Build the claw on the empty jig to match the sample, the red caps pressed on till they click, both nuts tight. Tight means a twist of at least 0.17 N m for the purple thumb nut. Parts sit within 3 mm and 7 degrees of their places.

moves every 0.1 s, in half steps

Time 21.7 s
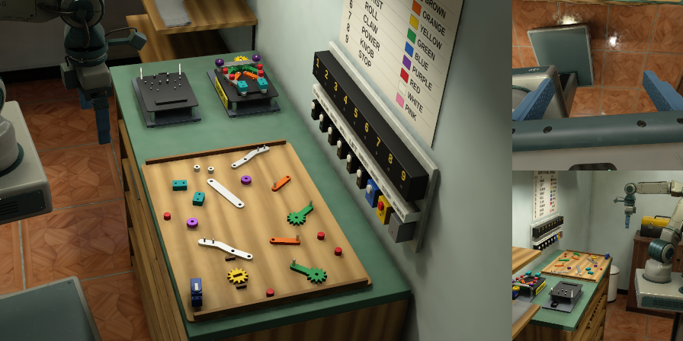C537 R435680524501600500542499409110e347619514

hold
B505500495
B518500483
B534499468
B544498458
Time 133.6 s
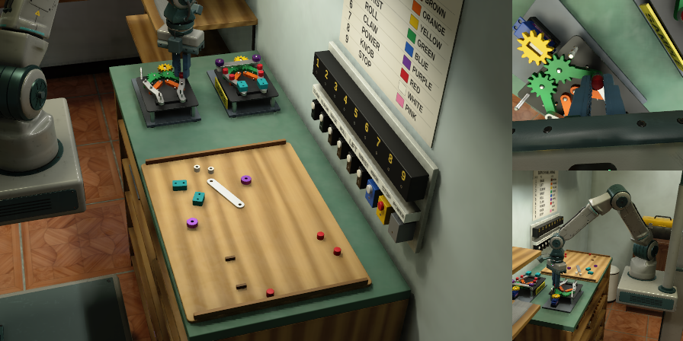C537 R460740673501600500594500467014e403625636

R500500500500500500515
R500500500500500500507
R500498500
R500490500
R500482498
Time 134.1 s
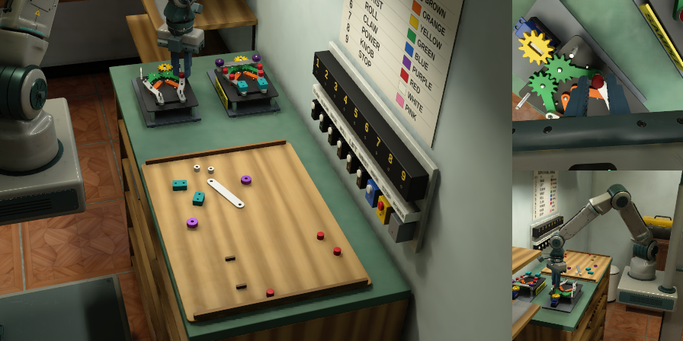C537 R460739673501600500594499467021e403624636

R503472493
R509468484
R526472461
R541482432e518484473
R557488405e529484467
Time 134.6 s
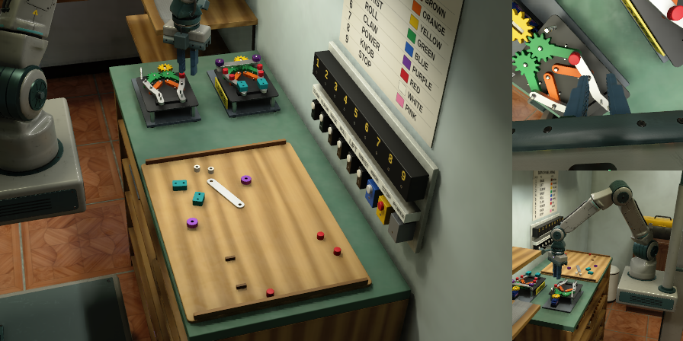C537 R466733663501600500594499467021e404620630

R567492391500500500505e540486461
R574496384e546490460
R573498382e549494463
R571500382e551498465
R572502384e555502464
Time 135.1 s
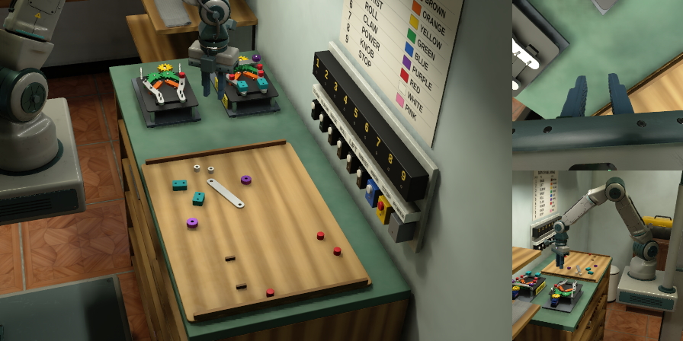C537 R485732632501600500594500467026e415618620

R574504384e557508464
R574504384500500500505e559512466
R571506382e563516465
R571508382e564520461
R573508382e566526458
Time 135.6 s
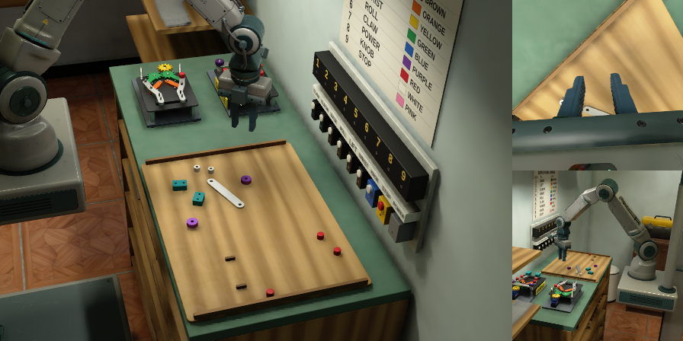C537 R503734601500600500594500467031e431621610

R574508384e566530456
R574510384e567534454
R574514384e569540450
R573514382e568544446
R571516382
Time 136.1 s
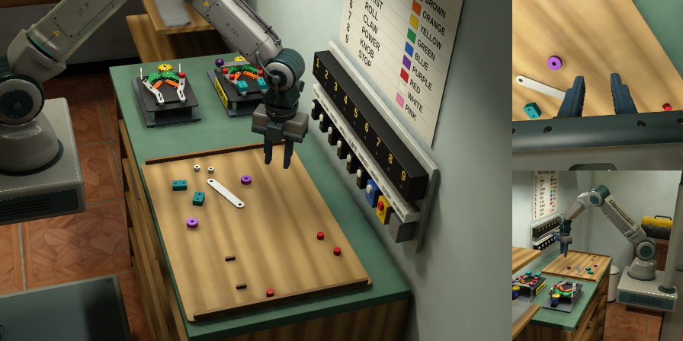C537 R522737570500600500594500467031e449631597

R572518384
R572522386
R568524389
R564528398e552574434
R551532418
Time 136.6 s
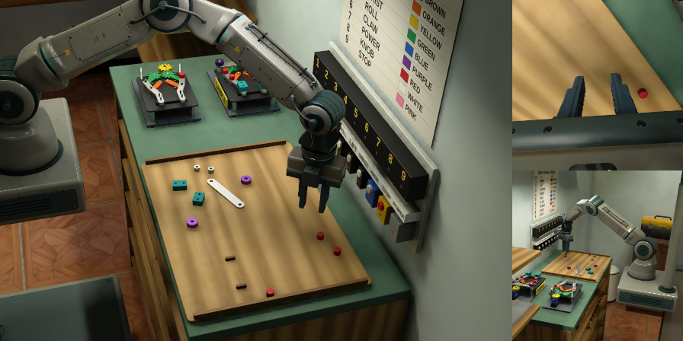C537 R539743541500600500594500467031e465648578

R537534443
R519532470
R508526488
R502516500
hold
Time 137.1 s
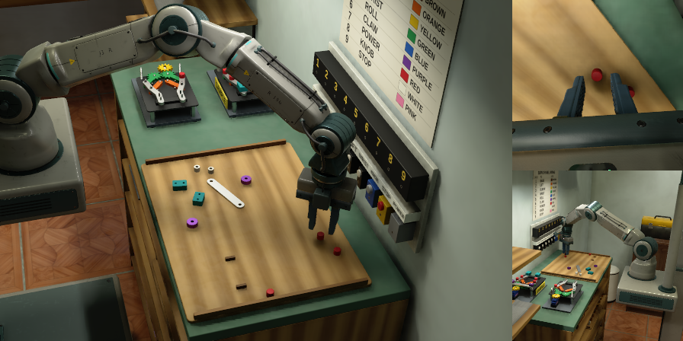C537 R543749535500600500594500467031e469657572

hold
hold
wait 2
R500512500
R500524500
R500526500
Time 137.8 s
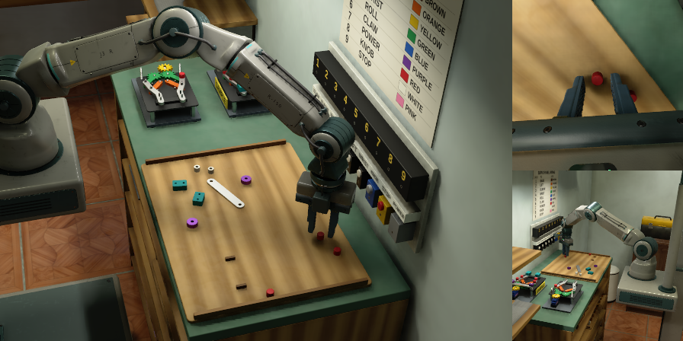C537 R543753535500600500594500467031e470658572

R500520500
R498510500
hold
R500500500
hold
R500500500500500500475
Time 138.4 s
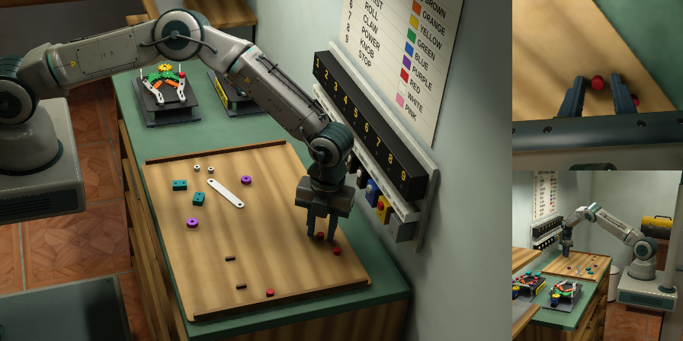C537 R543755535501600500594500467031e470660572

hold
hold
hold
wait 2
R500486500
R497472505
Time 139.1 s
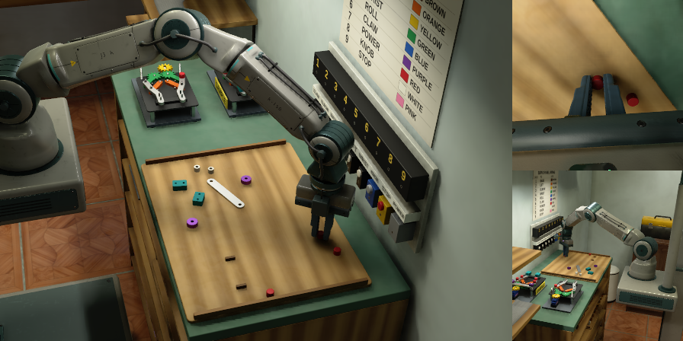C537 R543753535501600500594499467014e470659572

R480460524
R459456548
R439456573e454422565
R422460592
R414468602
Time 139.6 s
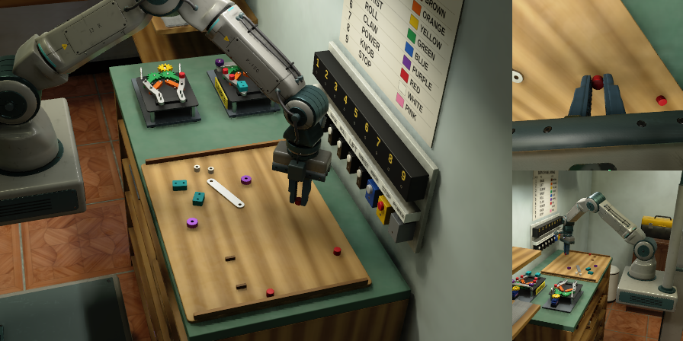C537 R529742553501600500594499467014e461642584

R412472604
R412476604e428434563
R413478606e425442559
R411480607e424446554
R412484604e423452546
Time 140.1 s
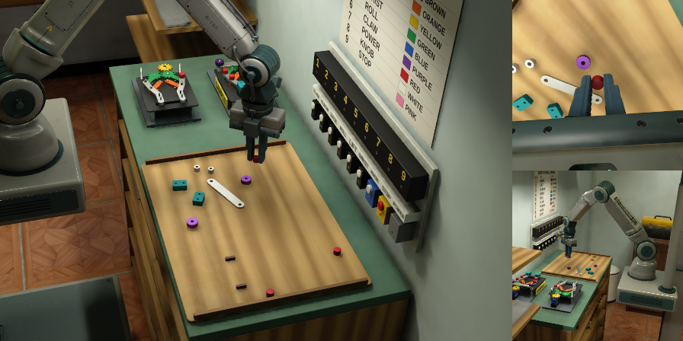C537 R506736581501600500594499467014e441625599

R412484604e424458539
R412486604e423462534
R412486604e424466529
R412488604e425472527
R412490604
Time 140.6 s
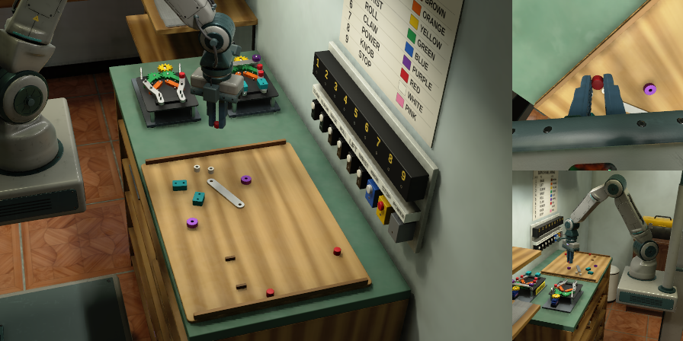C537 R484733608501600500594499467014e421615609

R413490606
R413492606
R412492604
R412494604e441492522
R414496604e444498526
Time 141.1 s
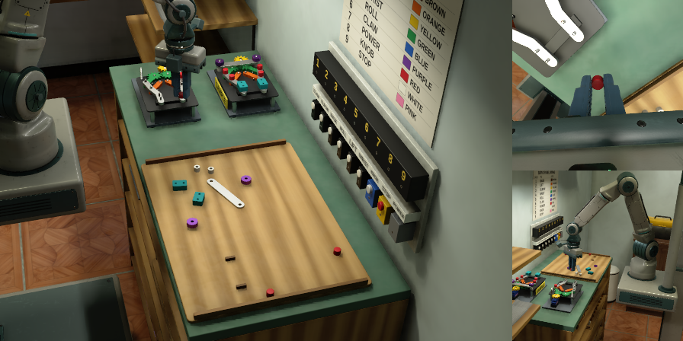C537 R461731636501600500594499467014e404610613

R413500606
R414500604
R419502597
R427506585
R444512566
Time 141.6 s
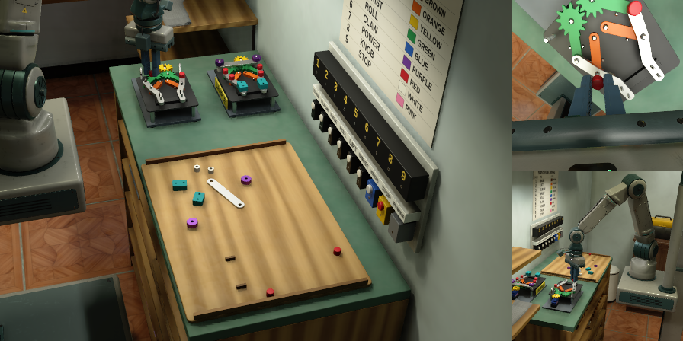C537 R440732662501600500594499467014e392612620

R461514547
R480518526
R493520509
R500514500
hold
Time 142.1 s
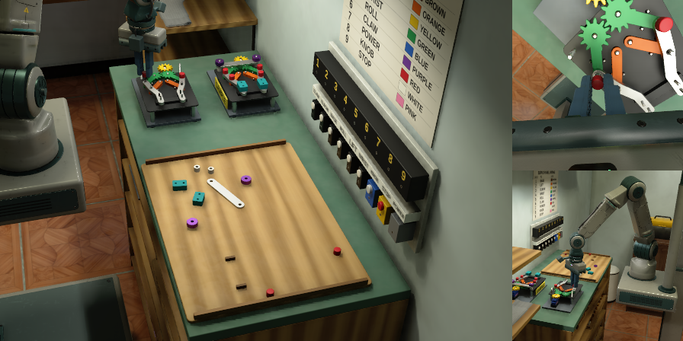C537 R437736667500600500594500467014e391614625

hold
R502506498e495504509
R502512498e498508513
R500514500498500500500
R500512500
R500516500
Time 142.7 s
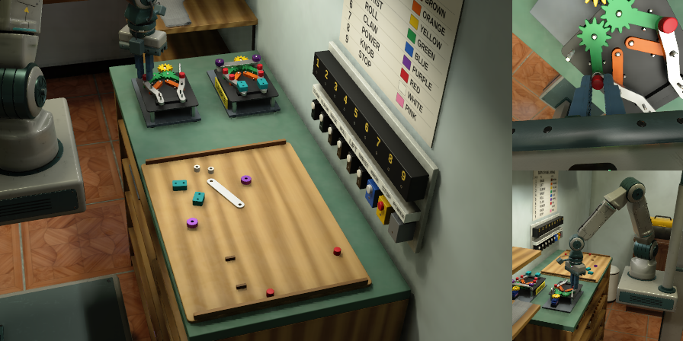C537 R437739666500600500594500467014e390616628

R500520498
R500516498
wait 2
R500506500
R500502500
hold
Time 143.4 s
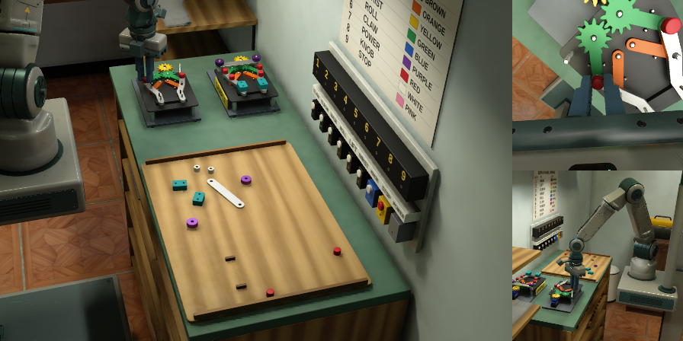C537 R437740666500600500594500467014e391616628

R500502500500500500515
R500502500500500500507
R500498500
R500490498
R500482498
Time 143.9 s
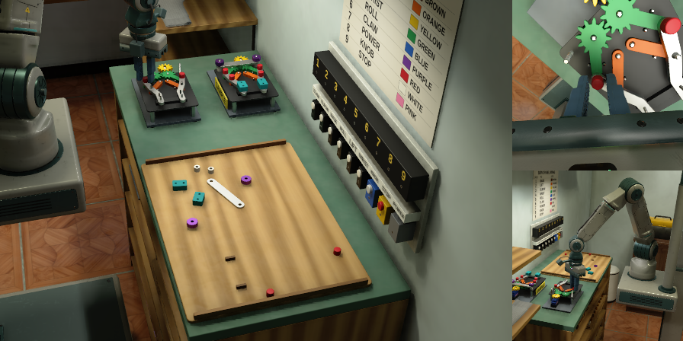C537 R437740666500600500594500467021e391616628

R501474496
R509468490
R527472469500502500500
R545480446500504500500
R563488420500504500500
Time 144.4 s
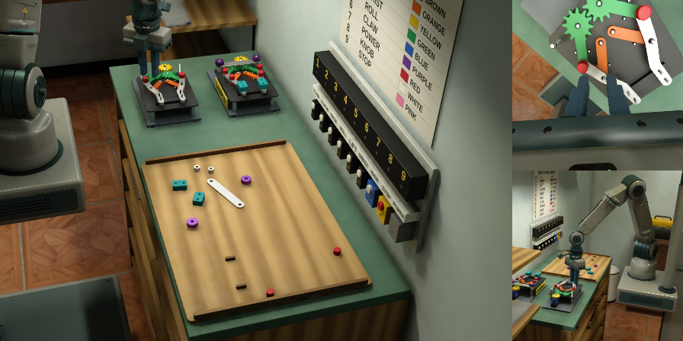C537 R442733660500600500594500466021e392612622

R577490406500506500504e537488469
R582494399500506500500e540494473
R584498398500506500500e544498474
R584500396500506500500e549500477
R586500396500506500500e552504481
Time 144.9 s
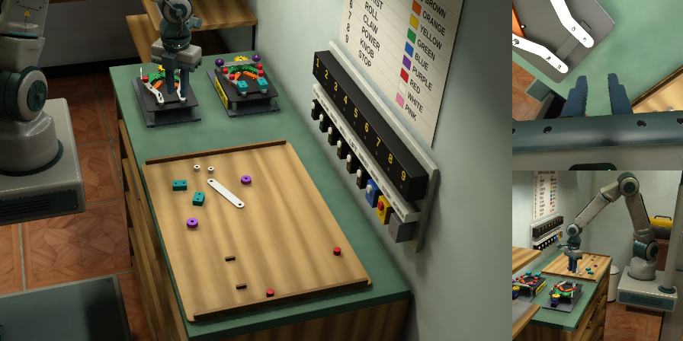C537 R463732634500600500592500461025e403611614

R586502396e556508482
R584504396500504498505e560512482
R584504396500506498500e562514483
R584504396500506498503e566520483
R586504398500506500500
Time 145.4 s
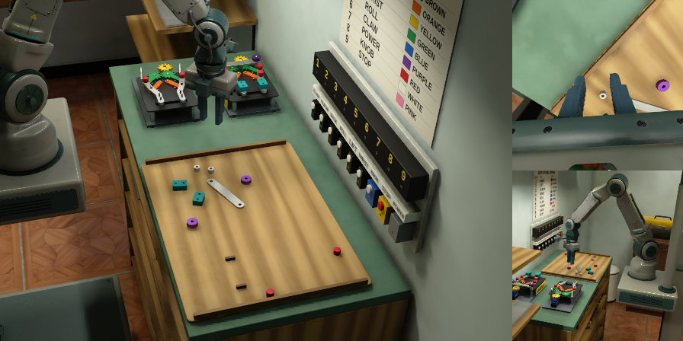C537 R485733606501600501590500457028e419614609

R586506398500506500500
R586508396500506498500
R586508396500506498503
R584508398500506498500e574542467
R586510396500506498500e575548465
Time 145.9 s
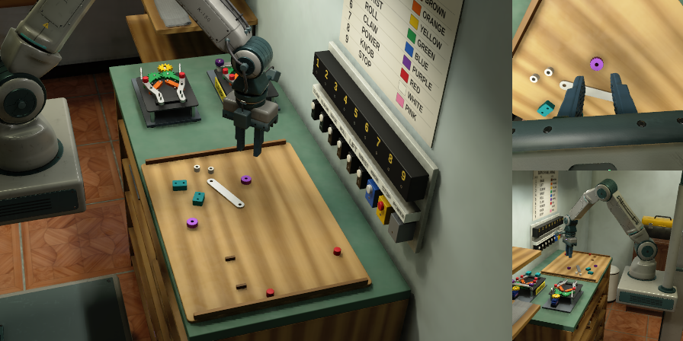C537 R507734579501600501588500452031e439623600

R584512398500506498500e574552457
R586512396500506500500e572556449
R586514396500506500500e571562443
R586514396502506498500e568568438
R584518398502506498500
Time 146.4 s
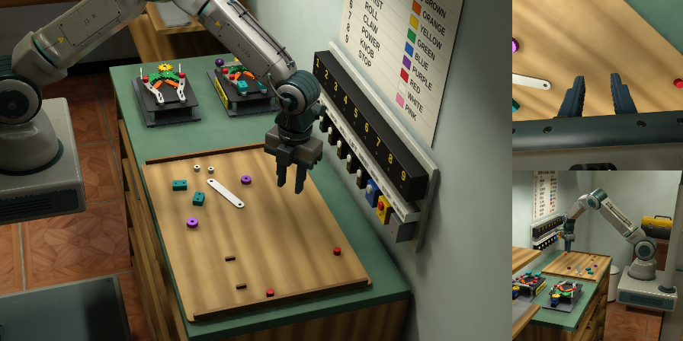C537 R529738551501600501585500448031e458639586

R582520401500506498500
R579524405
R574526412500504498500
R559530431
R541532452500504498500
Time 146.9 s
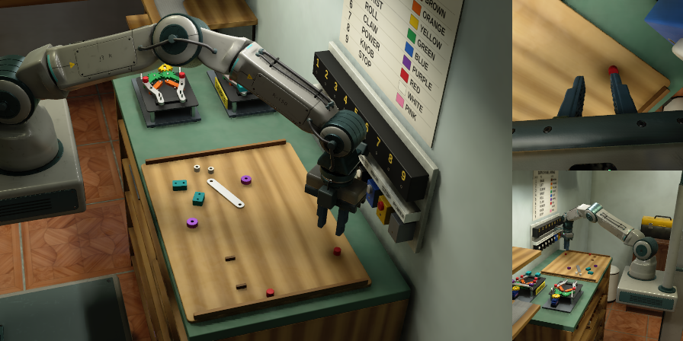C537 R547744527501600501583500444031e471663566

R522530476
R509524490
R502514500
hold
hold
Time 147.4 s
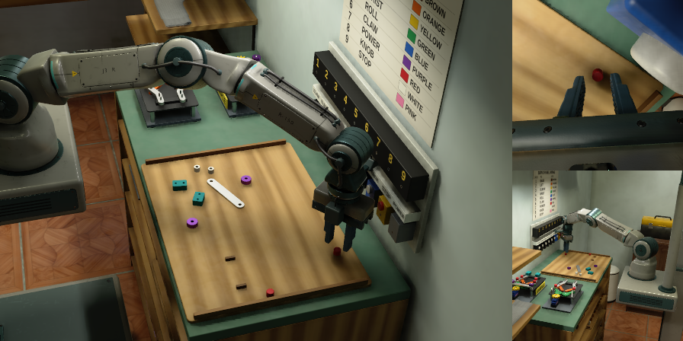C537 R550749524501600501582499443031e473669562

hold
R500500500
R500502500
R500512500
R500522500
R500526500
R500520500
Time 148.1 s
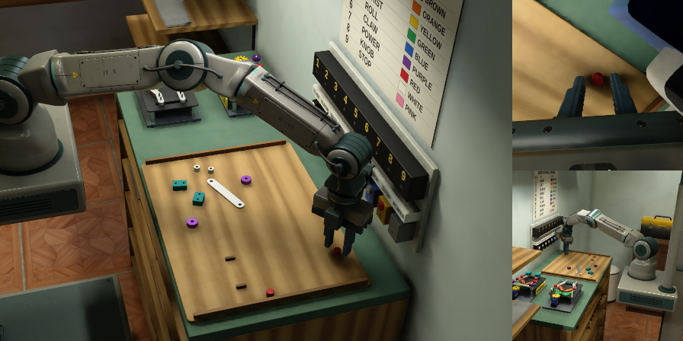C537 R550753524501600501582499443031e473671562

R500512500
hold
hold
R500500500500500500476
hold
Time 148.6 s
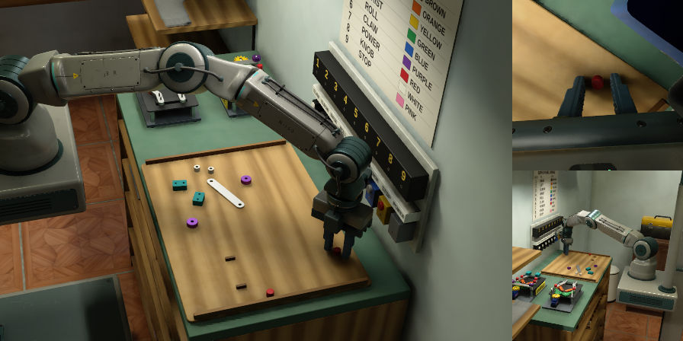C537 R550755524502600501582499443031e473672561

hold
hold
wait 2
R498486500
R497474505
R483462521e491456530
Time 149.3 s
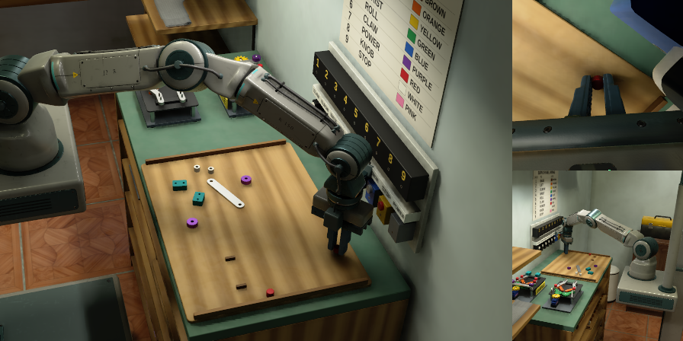C537 R550752524502600501582499443014e473670562

R465458543e483430554
R443456569e468404574
R427460585e455396583
R419466597e447402582
R418472599e442412577
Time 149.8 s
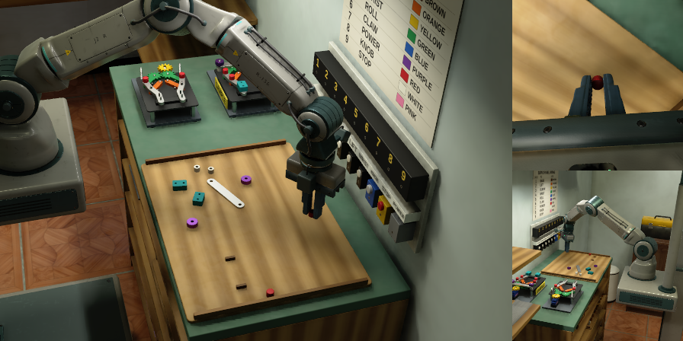C537 R535742542502600501582499443014e464646580

R416476600e437422572
R416478600e434430566
R414482602e431438560
R416482602e428442555
R416484600e427448549
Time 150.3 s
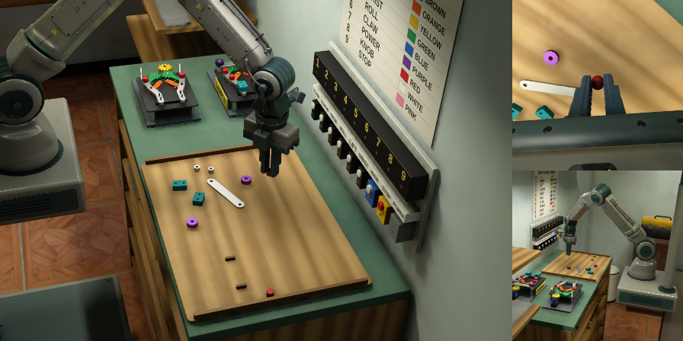C537 R514737569502600501582499443014e446628597

R416486600e424452543
R416488602e424458539
R416488602e425462535
R416488600e424466529
R416490600e425470525
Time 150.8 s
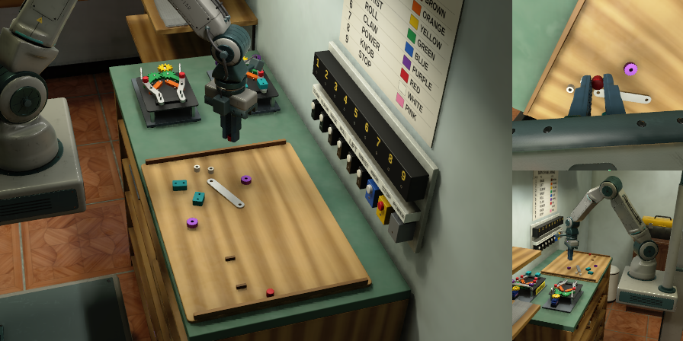C537 R492733596502600501582499443014e426617608

R416492600e427474523
R418492601e430478520
R418492601e432482516
R416494600e436486515
R416496600e440490514
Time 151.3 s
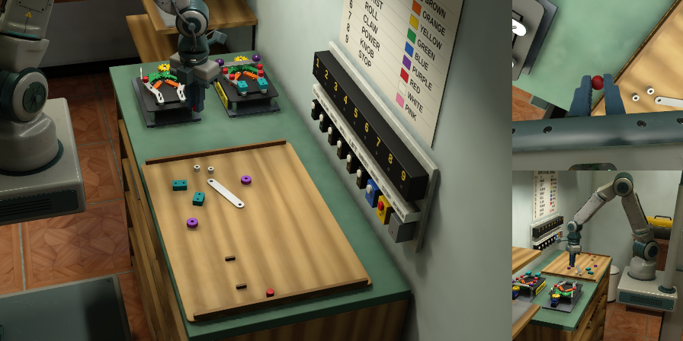C537 R470731623502600501582499443014e407611613

R416498600e444494516
R418498601e446498519
R418500599
R424504590
R434508578
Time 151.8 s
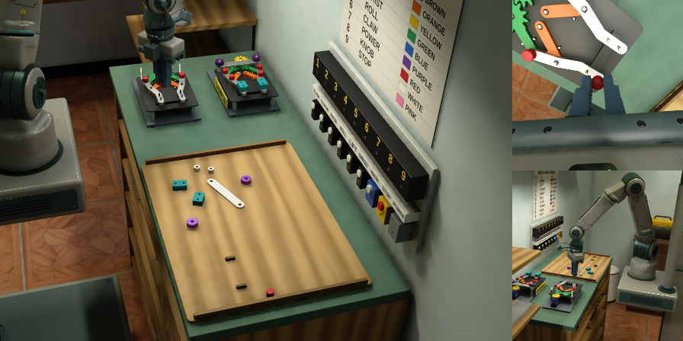C537 R449731649502600501582499443014e393611618

R452512561
R467514542
R483518521
R493518507
R498512500
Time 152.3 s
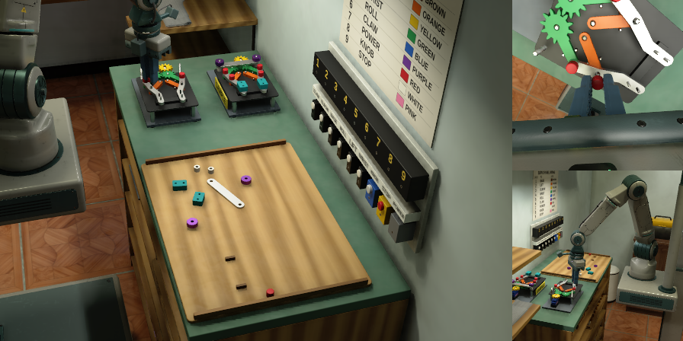C537 R441735659502600501582499443014e390613623

hold
hold
hold
R502508500
R502514500
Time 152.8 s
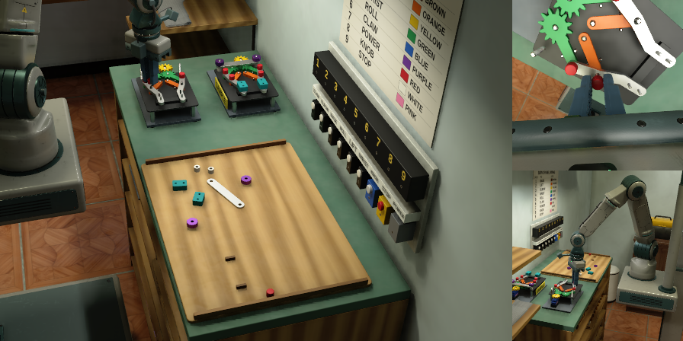C537 R441737659502600501582499443014e391613624

R502514500498500500500
R500512500
R500516500
R500520498e503510516
R500514498e500508512
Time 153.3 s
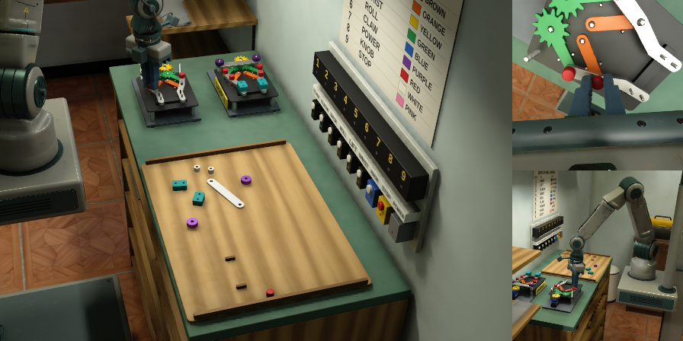C537 R441740659501600501582499443014e392615627

hold
hold
R500506500
R500502500
hold
R500502500500500500514
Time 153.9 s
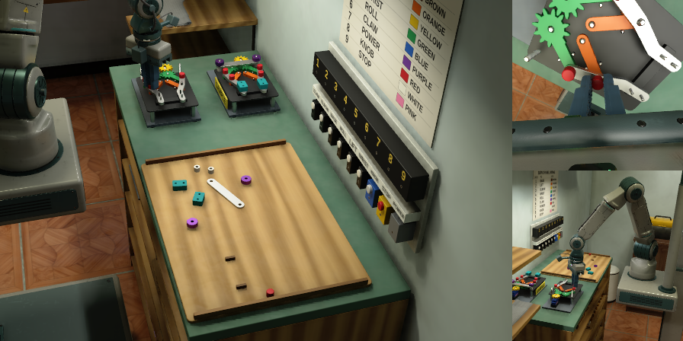C537 R441740659501600501582499443014e391615627

R500502500500500500507
hold
hold
R500496500
R500490500
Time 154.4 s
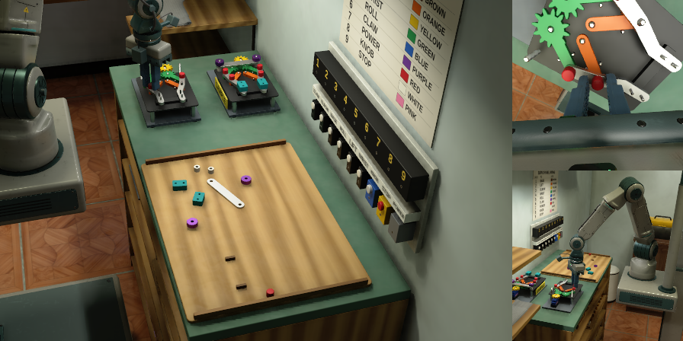C537 R442740659501600500582499443021e392615627

R500480500
R500468498
R503462493500498500500
R514468473500496500500
R525478447500492502500
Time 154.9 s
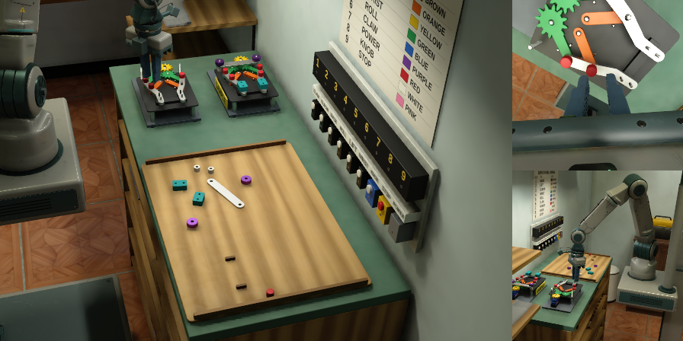C537 R443732655501600501584499445021e390612621

R538486416500486502500
R549490394500482500500
R553494381500482500500e530484452
R556496379500482500503
R556500379498480500500
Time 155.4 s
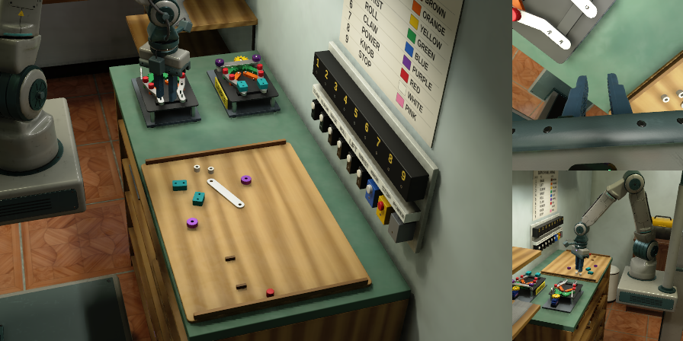C537 R456730626501600501591500459024e398607608

R558502378498480498500
R556502379498480498500
R556502379500480500503
R556504379500480500500e549508477
R558506378500480500500e554512481
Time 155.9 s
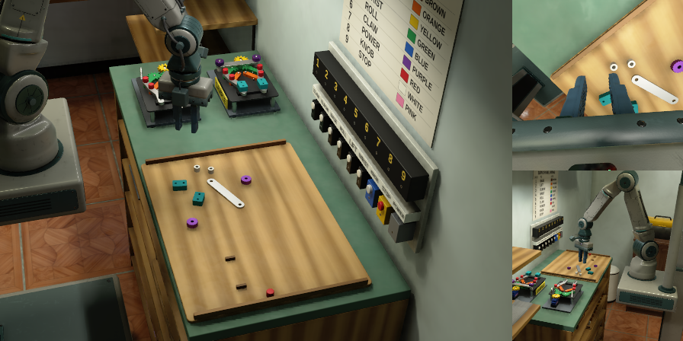C537 R471731594501600501597500476027e410607599

R556506379498480498500e559516478
R558508376498480498503
R556508379498480500500
R556508379500480500500
R558510378500480498500
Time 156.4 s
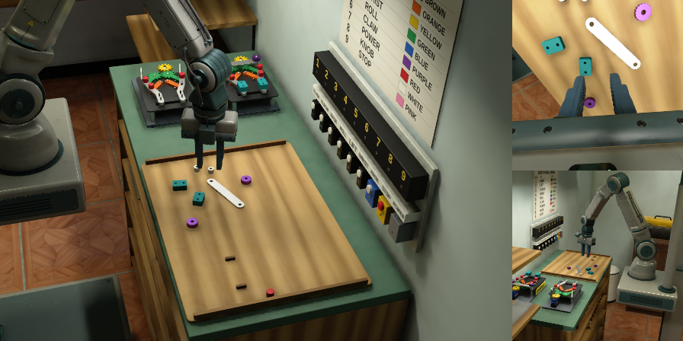C537 R485733562500600501600500494030e426612590

R558510378500480498500e569534454
R556512379498480498500e567540452
R556514379498482500504e565544442
R556514377500482500500e562548435
R558516378500480498500e559550431
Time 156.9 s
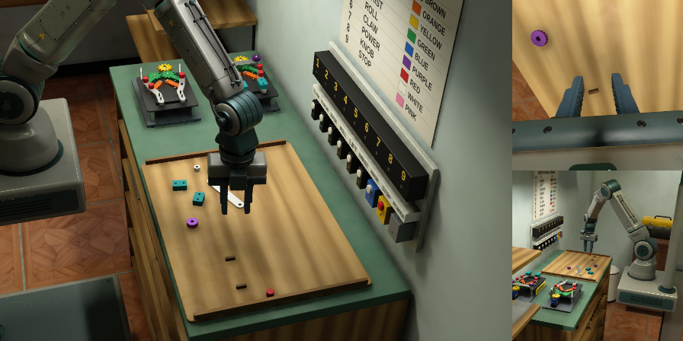C537 R500737529500600501599500512034e444623575

R557518381500480498497e555556428
R557520381498482498500
R555526385498482498500
R549528396500482498500
R538532416500486500500
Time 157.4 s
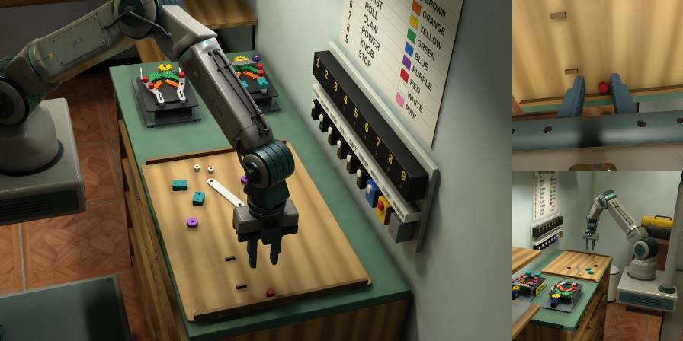C537 R513743500500600500596500528031e456639555

R528532440500492498500
R517530471500496498500
R507524491
R502514500
R500506502
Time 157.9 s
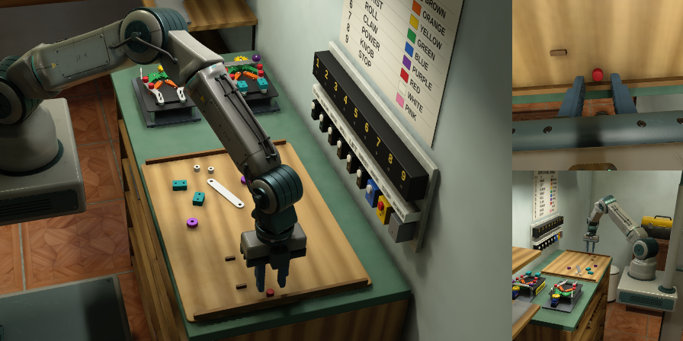C537 R516749494501600500595499531031e460648547

hold
hold
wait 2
R500512500e507508507
R500524500e511514504
R500528500e508514501
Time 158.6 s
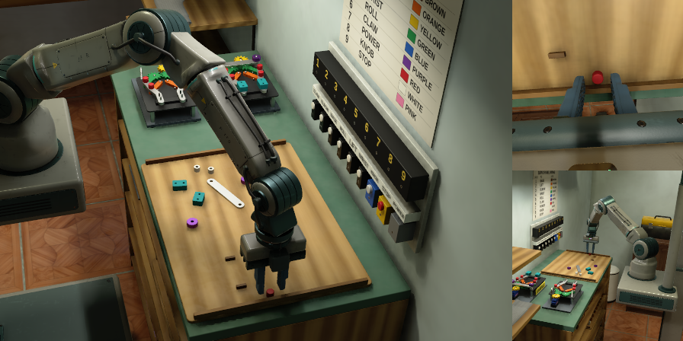C537 R516752494501600500595499531031e461649548

R500520498498500500500e504510497
R498512500
hold
R500500500
R500498500500500500476
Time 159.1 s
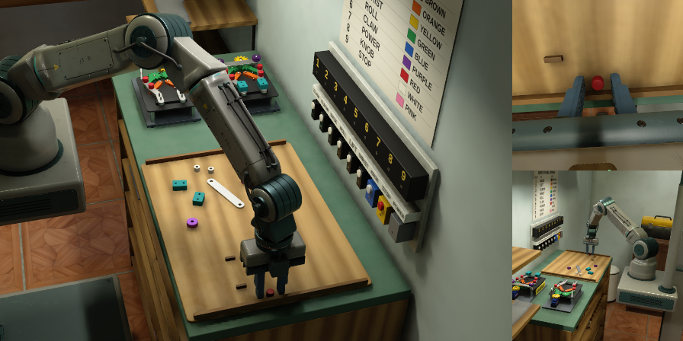C537 R516755494501600499595500531031e462651548

R500500500
hold
hold
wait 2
R500488500
R499474504
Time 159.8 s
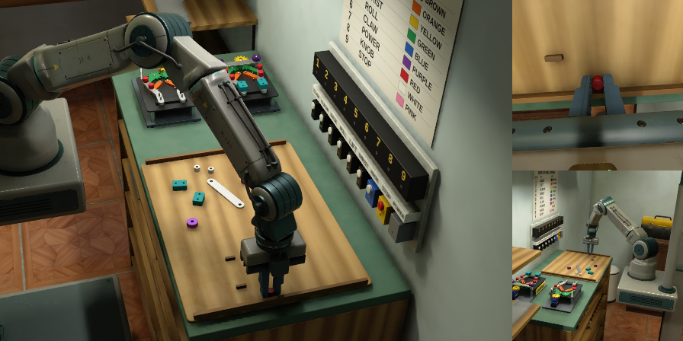C537 R516753494501600499595500531014e461650548

R491460528
R479456556
R470456588
R462462610e464430577
R458468625e461432582
